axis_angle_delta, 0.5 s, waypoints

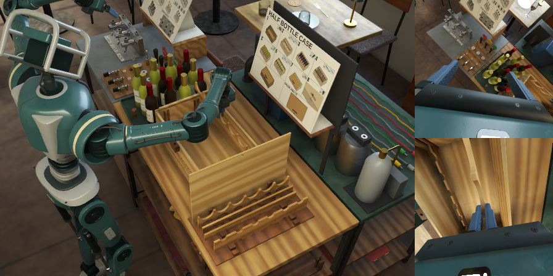R 573 -254 224, 2 7 -100, 97 -25 0, 8. L 432 285 527, 61 22 -76, 34 -94 0, 110. Base. Camera -400 -1208 1483, 48 51 -72, 72 -69 0

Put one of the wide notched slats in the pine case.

right position: 0.0 -0.3 -13.8; rotation: -0.97 0.24 -0.04 3.6; gripper: 0.0
left position: 0.0 0.0 0.0
base: 0.0 0.0 0.0
